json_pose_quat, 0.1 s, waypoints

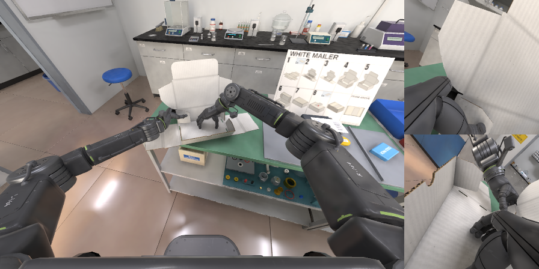R 590 -30 814, 1 1 -100, 2 100 1, 65, tips 13 1 105, 17 78 105, 3 79 105, -11 79 102, -23 79 90. L 646 88 852, 38 -87 -31, -92 -40 0, 25, tips 13 -21 104, 17 -65 105, 4 -51 105, -10 -56 102, -23 -57 91. Base. Head 0 48. Camera 129 1 1272, 67 0 -74, 0 -100 0
{"right": {"position": [0.590, -0.030, 0.814], "rotation": [0.004, 0.010, 1.000, 0.004], "gripper": 0.065, "thumb": [0.013, 0.001, 0.105], "index": [0.017, 0.078, 0.105], "middle": [0.003, 0.079, 0.105], "ring": [-0.011, 0.079, 0.102], "little": [-0.023, 0.079, 0.090]}, "left": {"position": [0.646, 0.088, 0.852], "rotation": [0.323, 0.677, -0.442, 0.492], "gripper": 0.025, "thumb": [0.013, -0.021, 0.104], "index": [0.017, -0.065, 0.105], "middle": [0.004, -0.051, 0.105], "ring": [-0.010, -0.056, 0.102], "little": [-0.023, -0.057, 0.091]}, "base": [0.000, 0.000, 0.000], "head": [-0.001, 0.839]}

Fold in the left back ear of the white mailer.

{"right": {"position": [0.590, -0.031, 0.803], "rotation": [0.000, 0.010, 1.000, 0.001], "gripper": 0.050, "thumb": [0.014, 0.006, 0.105], "index": [0.017, 0.078, 0.106], "middle": [0.002, 0.079, 0.106], "little": [-0.024, 0.080, 0.089]}, "left": {"position": [0.648, 0.087, 0.851], "rotation": [0.318, 0.683, -0.442, 0.486], "gripper": 0.017, "thumb": [0.013, -0.026, 0.103], "index": [0.017, -0.063, 0.105], "middle": [0.004, -0.048, 0.104], "ring": [-0.010, -0.053, 0.102], "little": [-0.023, -0.054, 0.091]}, "head": [-0.003, 0.839]}
